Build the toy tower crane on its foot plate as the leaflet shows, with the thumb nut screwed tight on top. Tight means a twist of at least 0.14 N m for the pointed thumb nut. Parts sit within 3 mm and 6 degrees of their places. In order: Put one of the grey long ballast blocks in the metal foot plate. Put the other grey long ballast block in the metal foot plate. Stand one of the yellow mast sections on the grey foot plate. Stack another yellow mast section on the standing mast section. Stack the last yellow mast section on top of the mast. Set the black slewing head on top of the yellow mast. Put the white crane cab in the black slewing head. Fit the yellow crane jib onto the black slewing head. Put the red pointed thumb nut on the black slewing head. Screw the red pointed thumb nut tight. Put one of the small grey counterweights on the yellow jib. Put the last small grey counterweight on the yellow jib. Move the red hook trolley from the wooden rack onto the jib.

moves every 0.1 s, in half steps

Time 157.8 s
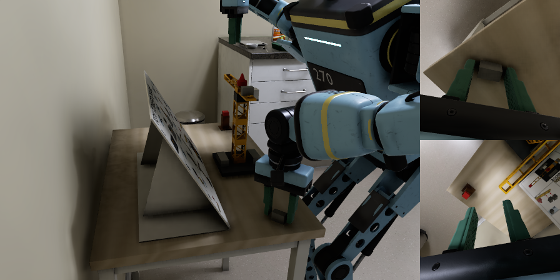C524 R520534507500600500461500408036e523492583 L538614397500600500418500558042e580533337

hold
hold
L500498500500500500460
L500500500500500500460
L500500500500500500460
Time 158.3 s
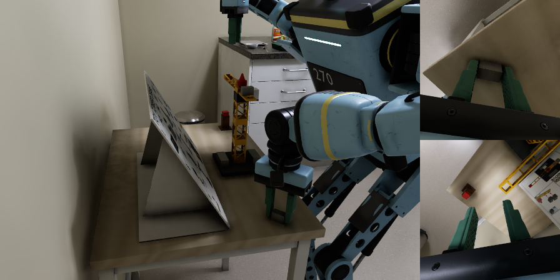C524 R520534507500600500461500408036e523492583 L538614397500600500418500558030e580533337

hold
hold
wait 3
L500476500500510500500
L500450500500522500500e505470496
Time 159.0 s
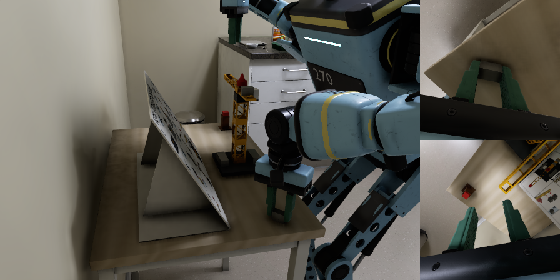C524 R520534507500600500461500408036e523492583 L538612397500600500420500560029e580532337

L498426501500542500500
L499410503499562498500
L499404511499572498500
L499408521501574497500
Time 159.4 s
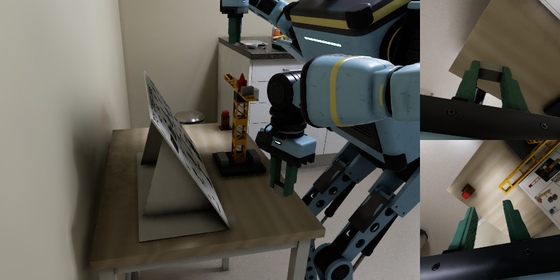C524 R520534507500600500461500408036e523492583 L538594398499600499451500587029e582523336

L497412535501574497500e475452514
L496418546499574498500
L492422558500574500500
L490430564502574499500
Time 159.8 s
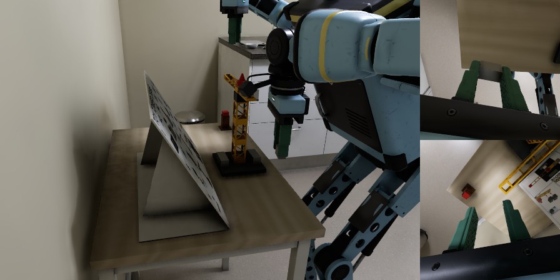C524 R520534507500600500461500408036e523492583 L537576407500600499504501600029e575514340

L487434570502572499500
L483436571500572500500e440458549
L479440572500574500500e440458555
L476442573499574498500
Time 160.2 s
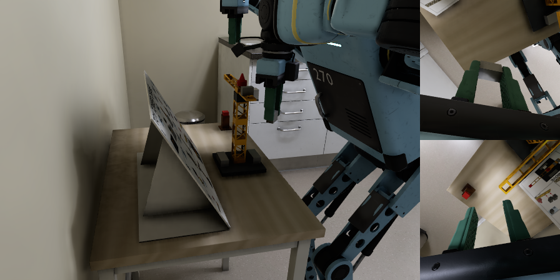C524 R520534507500600500461500408036e523492583 L534562423500600499556501583029e562505351

L471444573499572498500
L470446575502574499500
L470452575502572499500
L471464571502568499500e455484567
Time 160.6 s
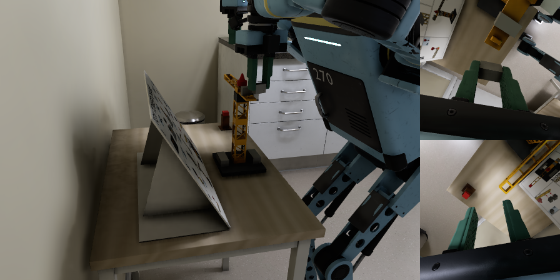C524 R520534507500600500461500408036e523492583 L528550439500600499591500541029e550501365

L480498547500546500500e470496544
L492530520501522502500e484518514
L499530503e494518500
hold
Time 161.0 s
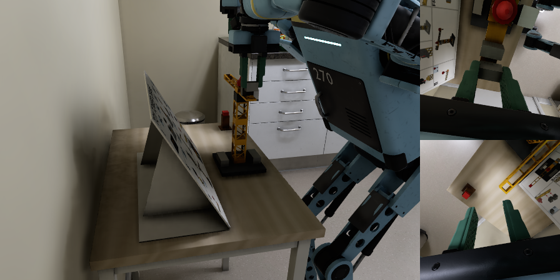C524 R520534507500600500461500408036e523492584 L526552446500600500598500520029e545502371

L502500499500500500500
hold
L500502500
L499504496500502500500
